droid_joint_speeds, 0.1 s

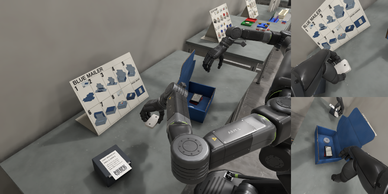R joints 75 78 -66 115 106 -64 -28, 406 -272 965, 0 0 -100, 47 88 0, 69, tips 15 5 125, 21 89 125, 4 89 126, -12 89 122, -28 91 109. L joints 85 64 -88 121 51 -70 67, 475 254 907, -1 -2 -100, -100 -5 1, 39, tips 15 -19 124, 21 -73 126, 4 -73 125, -13 -73 122, -28 -69 109. Torso joints 266. Base. Camera 96 837 1550, 48 -65 -60, -80 -60 1

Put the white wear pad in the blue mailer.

[-0.01, 0.01, 0.00, -0.01, 0.01, 0.00, -0.02, 0.28, 0.000, 0.000, 0.000, 0.000, 0.000, 0.000, 0.000, 0.000, 0.000, 0.000, 0.000, 0.000, 0.000, 0.000, 0.000, 0.00, -0.01, 0.00, 0.00, 0.00, -0.01, 0.01, 0.75, 0.000, 0.000, 0.000, 0.000, 0.000, 0.000, 0.000, 0.000, 0.000, 0.000, 0.000, 0.000, 0.000, 0.000, 0.000, 0.000, -0.106, -0.188, 0.16]
